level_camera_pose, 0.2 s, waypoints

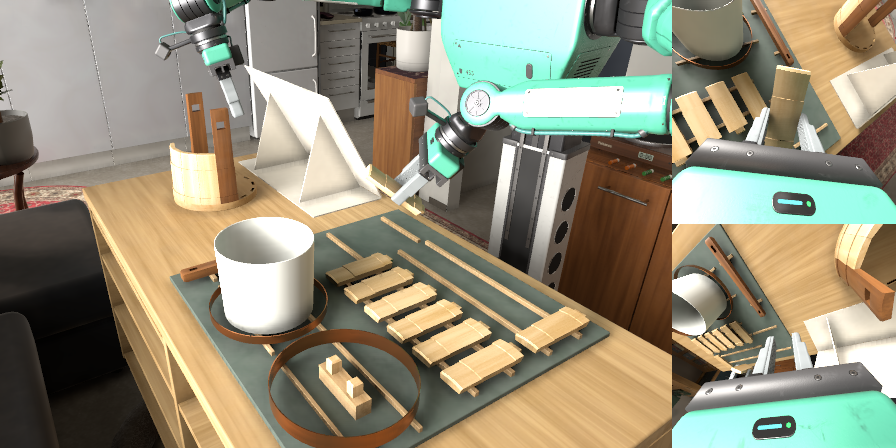R -194 280 1038, 30 95 -11, -25 19 95, 24. L 114 381 882, -61 77 21, 11 -18 98, 41. Base. Camera 541, 0 45 89, 100 0 0
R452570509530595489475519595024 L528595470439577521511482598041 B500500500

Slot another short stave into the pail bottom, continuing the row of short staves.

R464566505537592487450532581024 L522591476432569524520486597031
